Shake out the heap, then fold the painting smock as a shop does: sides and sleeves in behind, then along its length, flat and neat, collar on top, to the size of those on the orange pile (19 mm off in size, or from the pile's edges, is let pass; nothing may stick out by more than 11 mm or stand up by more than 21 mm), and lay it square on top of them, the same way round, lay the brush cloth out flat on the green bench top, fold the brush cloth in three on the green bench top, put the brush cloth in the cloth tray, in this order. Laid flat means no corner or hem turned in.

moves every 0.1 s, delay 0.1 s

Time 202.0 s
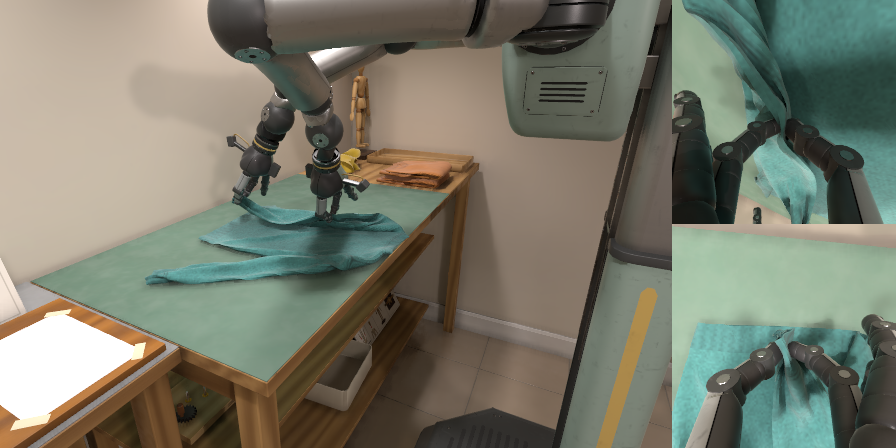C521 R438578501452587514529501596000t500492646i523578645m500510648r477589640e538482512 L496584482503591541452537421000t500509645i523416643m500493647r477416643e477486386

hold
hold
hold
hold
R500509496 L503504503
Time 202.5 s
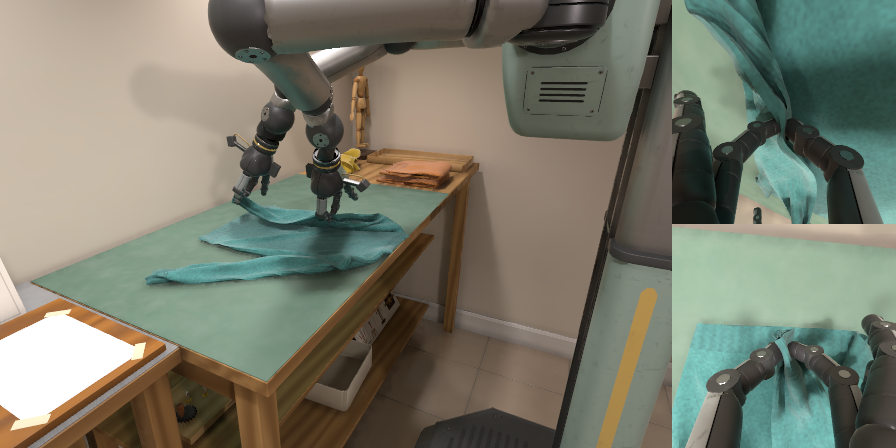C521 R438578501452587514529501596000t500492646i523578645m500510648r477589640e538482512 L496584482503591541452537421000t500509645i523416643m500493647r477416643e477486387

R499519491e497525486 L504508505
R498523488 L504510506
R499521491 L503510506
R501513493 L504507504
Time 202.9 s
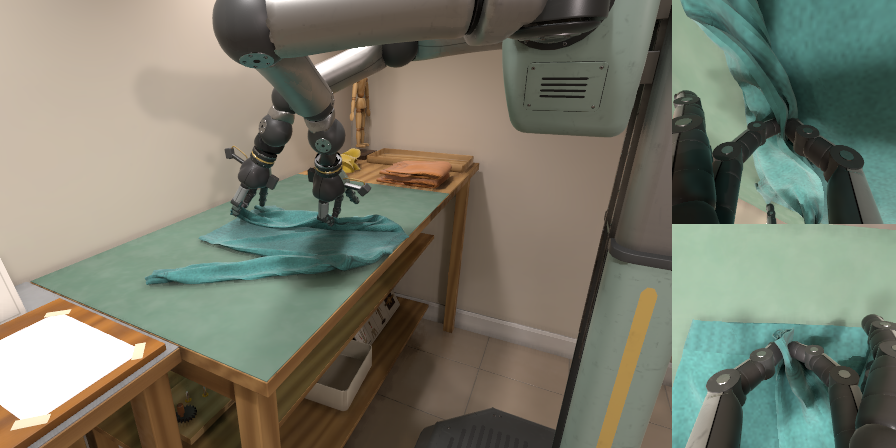C521 R437587497452587514529501596000t500492646i523578645m500510648r477589640e537489507 L497587484503591541452537421000t500509645i523416643m500493647r477416643e477488389

hold
hold
L501499500
hold
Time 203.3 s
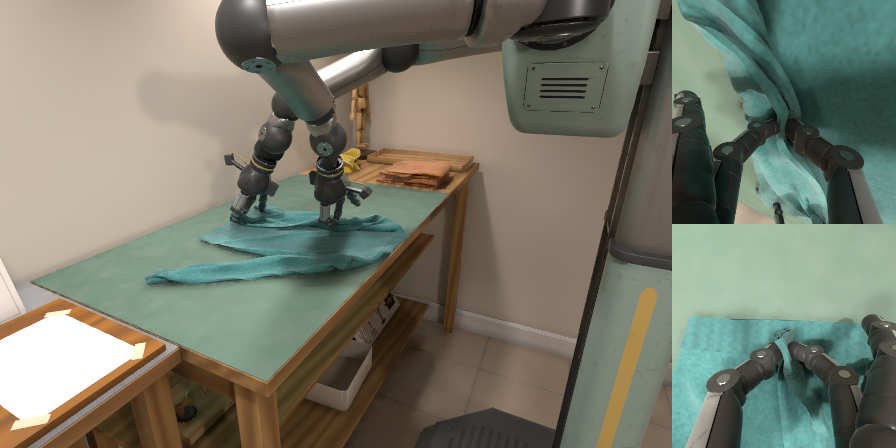C521 R437589496452587514529501596000t500492646i523578645m500510648r477589640e537492505 L498588485503591541452537421000t500509645i523416643m500493647r477416643e478489390

hold
R501499501
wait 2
Rm500476488 Lt500470481m500544467r500495497
Rt500507495i500507497m500486492r500504497 Lt500482488m500531479
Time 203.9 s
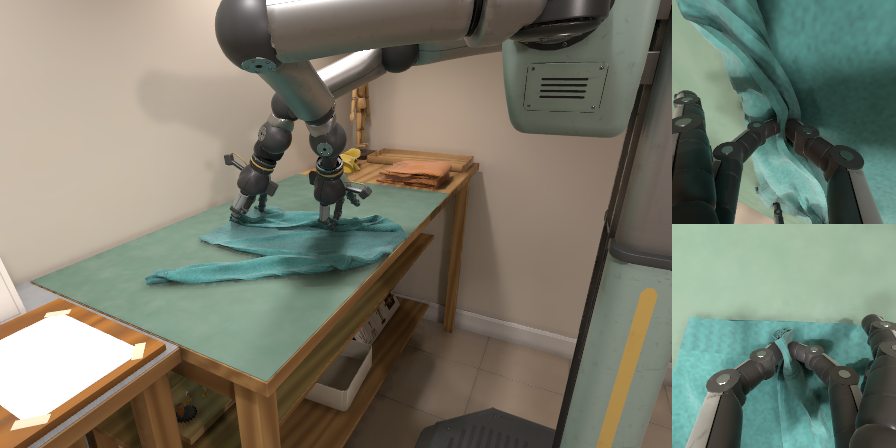C521 R437589496452587514529501596000t500492646i523578645m500510648r477589640e537492505 L498588485503591541452537421000t500509645i523416643m500493647r477416643e478489390

Rt500490499i500514492m500505498r500508494 Lt500505498i500490493m500502495r500490493
Rt500478499i500519489m500519499 Lt500521500i500485489m500480499r500487490
Rt500476499m500522500r500513489 Lt500524500i500485489m500475499
Ri500512491 Lt500522500m500475501
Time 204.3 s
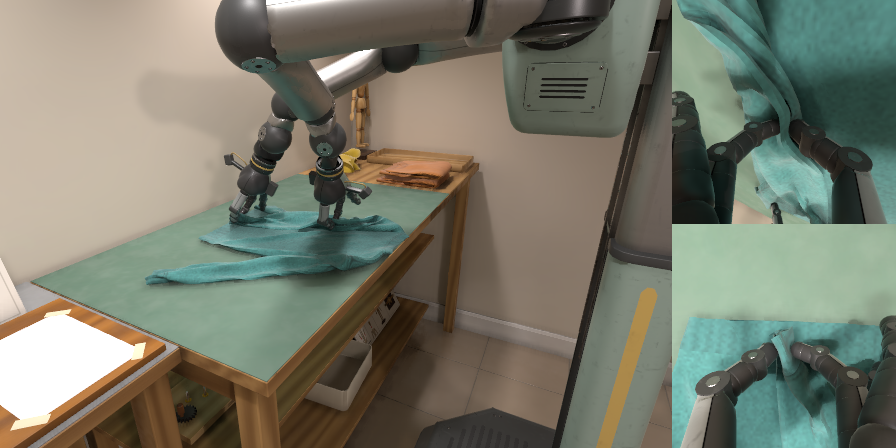C521 R437589496452587514529501596020t500481645i523593637m500519646r477593637e537492505 L498588485503591541452537421014t500517644i523410639m500486645r477409638e478489390

Rt500491499i500507494m500508500 Lt500511500m500488501r500493494
Rt500497500m500502500r500507494 Lt500504500m500497500r500494495
Rr500504496 Li500496497
Rr500504496 Li500496497m500501500
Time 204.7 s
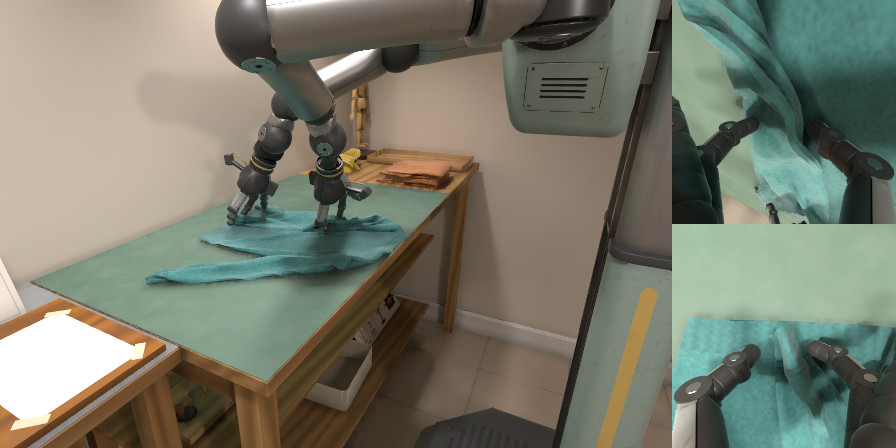C521 R437589496452587514529501596045t500468645i523602630m500531646r477600631e537492505 L498588485503591541452537421046t500532645i523403634m500469646r477405636e478489390

Rr500502498 Lr500496497
Rr500501499 Li500496496
Lr500496497
Lr500496496
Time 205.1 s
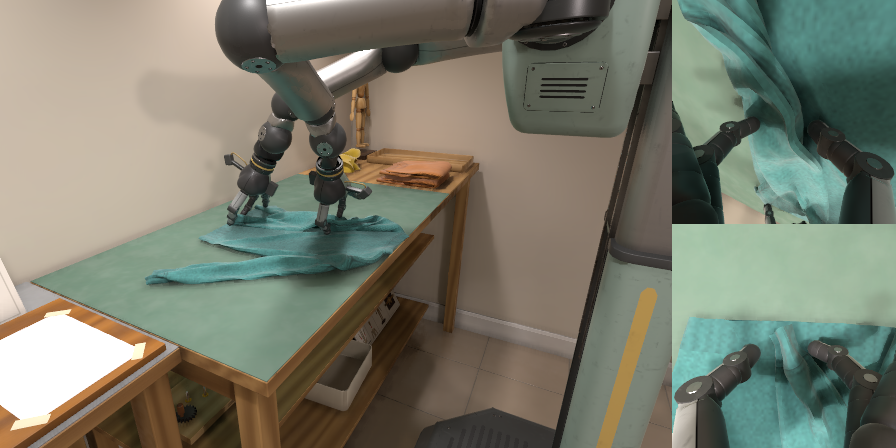C521 R437589496452587514529501596045t500468645i523602629m500531646r477603629e537492505 L498588485503591541452537421045t500532645i523400632m500469646r477402633e478489390

Li500497498r500496496
hold
Li500496497r500498498
Li500498498
hold
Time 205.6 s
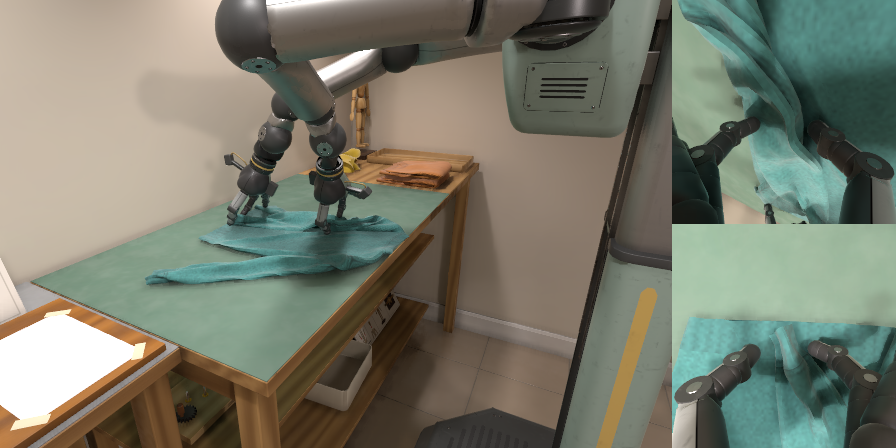C521 R437589496452587514529501596045t500468645i523602629m500531646r477602629e537492505 L498588485503591541452537421045t500532645i523398630m500469646r477402633e478489390

Lr500498498
Li500498498
Lr500497497
hold
Lr500495496
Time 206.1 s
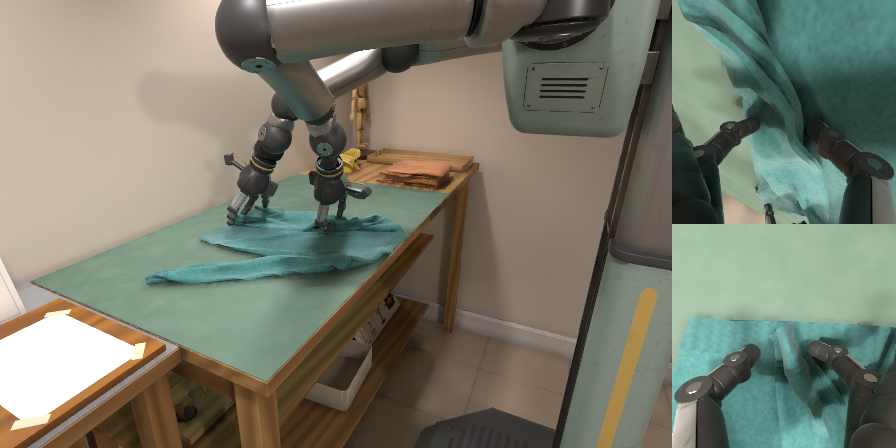C521 R437589496452587514529501596045t500468645i523602629m500531646r477602629e537492505 L498588485503591541452537421045t500532645i523400631m500469646r477405636e478489390

hold
hold
R505490501e501498507 L500491498r500496496
R507482502 L499483496r500496496
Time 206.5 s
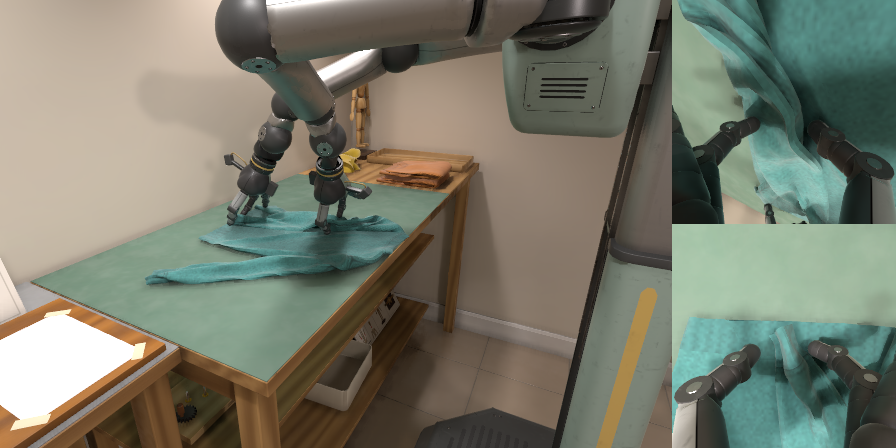C521 R437588496452587514529501596045t500468645i523602629m500531646r477602629e537492505 L498588484503591541452537421045t500532645i523399631m500469646r477401632e478489390

R507479504 L499480496
R507479503 L500481495
R507480502 L500480495e499486495
R508479502500501500500 L499480495
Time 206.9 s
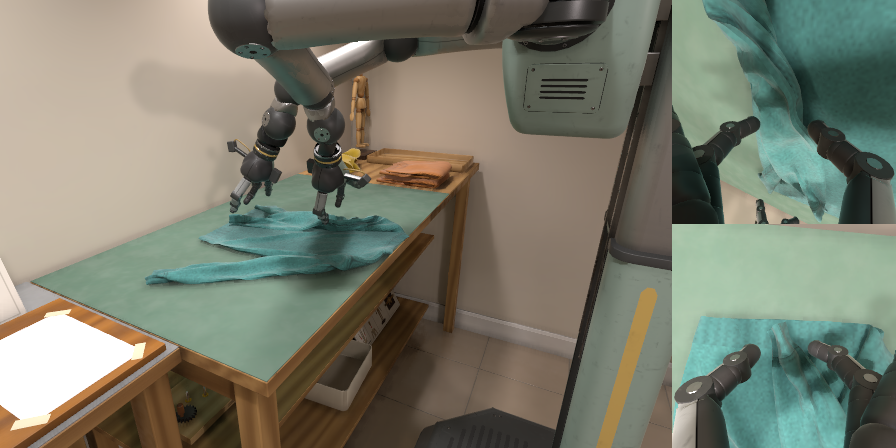C521 R440580497452586514529501596045t500468645i523602629m500531646r477602629e538486512 L497580482503591541452537421045t500532645i523399631m500469646r477401633e477485387

R514482507498507499500 L500483493498506501500
R519485512495513498500 L500485491497512503500
R522487515494516498500 L500487490496515504500
R523487515494517498500 L500487490496515503500
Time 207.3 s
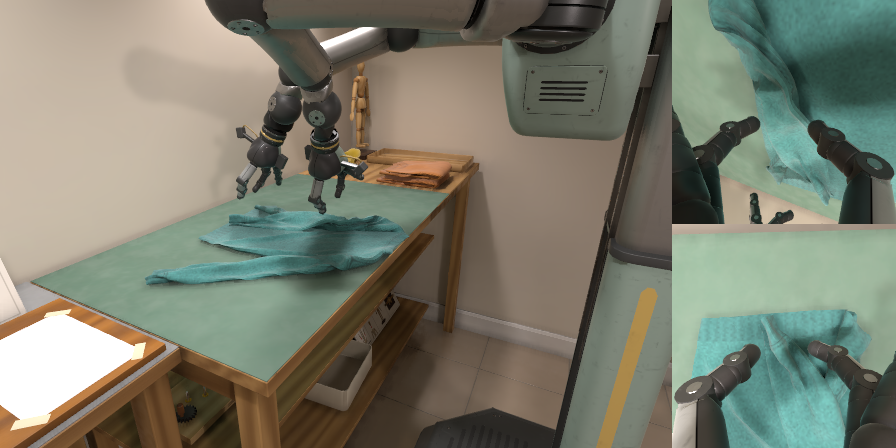C521 R446573501455588516542504591045t500468645i523602629m500531646r477602629e540481518 L496573479505592538442534426045t500532645i523399631m500469646r477401633e477479384

R523487515494517498500 L500487490496515503500
R522487515494517498500 L500487489496515504500
R522487514494516497500 L500487489496515504500
R522487514494516497500 L500487488496515503500e502483500
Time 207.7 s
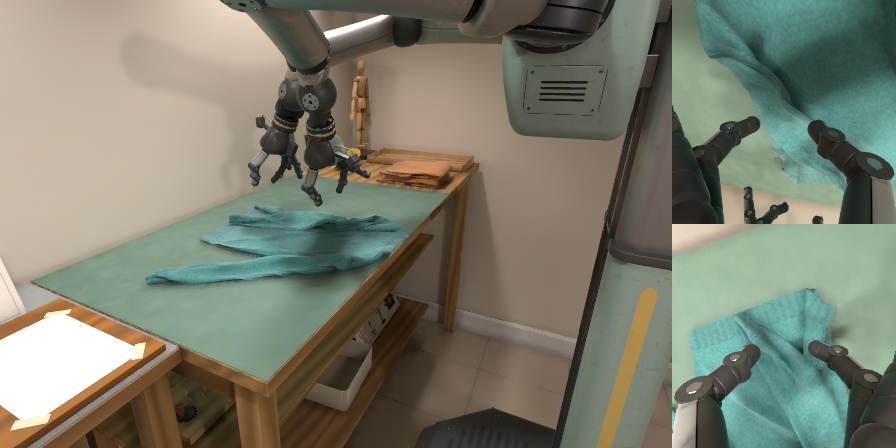C521 R454568507461590519561510578045t500468645i523602629m500531646r477602629e544478526 L496568474508594532426527438045t500532645i523399631m500469646r477401633e477473383

R522488515494517498500 L500487489496514503500
R522488516494517498500 L500487490496514503500
R523487516494517498500 L500487490496515503500
R523487515494516498500e509492513 L500488490497515504500
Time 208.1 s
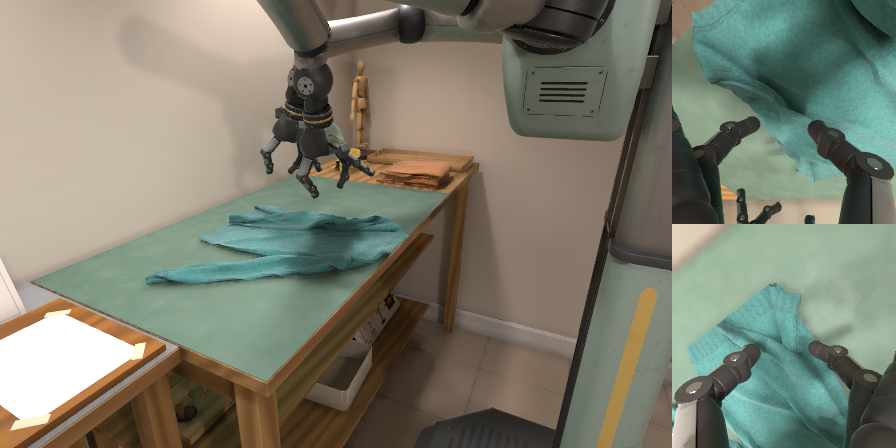C521 R465562514470593519581515556045t500468645i523602629m500531646r477602629e548476533 L495562469510597524412520457045t500532645i523399631m500469646r477401633e478466383

R522487515494516497500e508486510 L500487489497515504500
R521487515494516497500e508481508 L500487488496514503500
R522487515494517498500e510479508 L500487487496515503500
R523486515494517498500e511478508 L500487489496515504500
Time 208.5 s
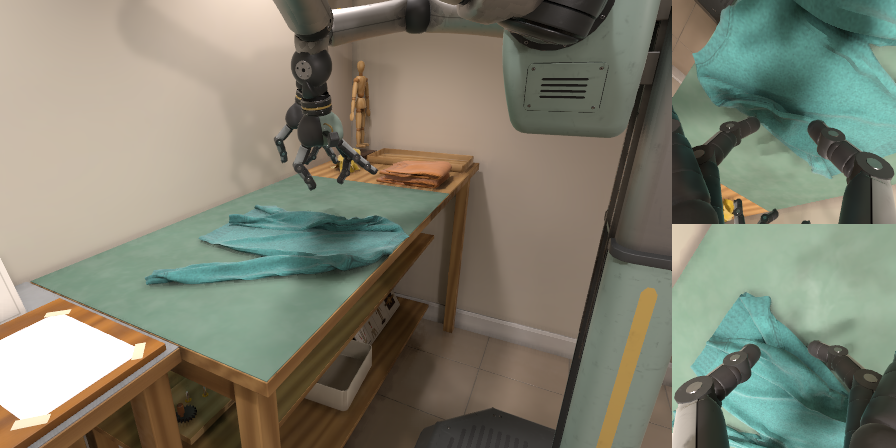C521 R475557521477596517593516532045t500468645i523602629m500531646r477602629e553470539 L495557463509598517403513478045t500532645i523399631m500469646r477401633e479459383

R523486515494516497500e512478508 L500487489496514504500
R522486515494516498500e512478507 L500486489496515503500
R523488515494517498500e514483508 L500487488496515503500
R523487516494517498500 L500488489496514504500
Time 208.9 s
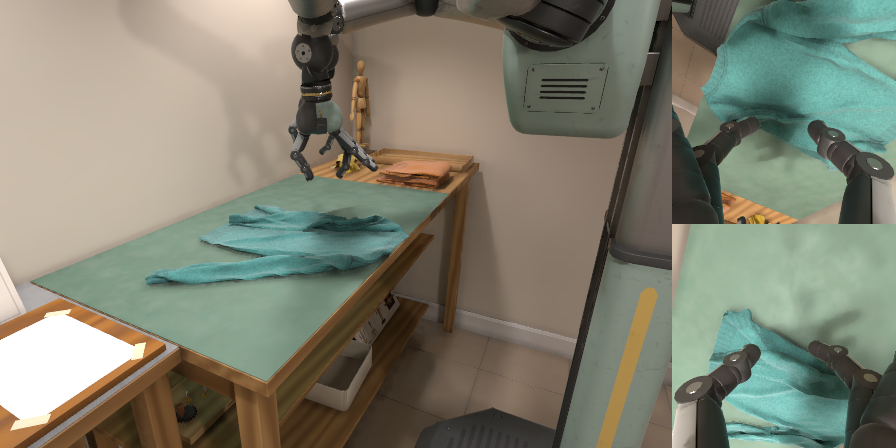C521 R484551527484598513599515506045t500468645i523602629m500531646r477602629e560459544 L494551458507599509400507500045t500532645i523399631m500469646r477401633e481453383

R523486516494516498500e516488510 L500488489496514504500
R523487516494516497500 L500488489496515503500
R522488515494516497500 L500488488496515503500
R520490513495515498500e515493509 L501488489497514503500
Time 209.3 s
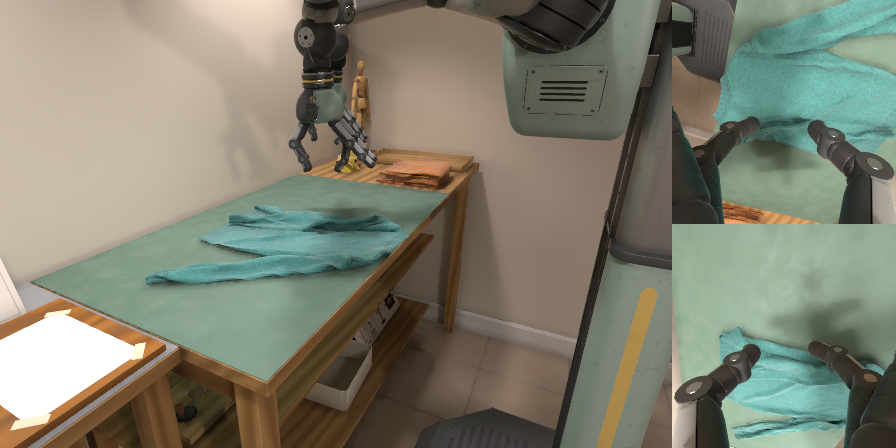C521 R495546534490599507597511480045t500468645i523602629m500531646r477602629e568454549 L494546453503600503403502522045t500532645i523399631m500469646r477401633e483448383

R512493508497510499500 L501492493498508502500
R505496502
hold
R500500499
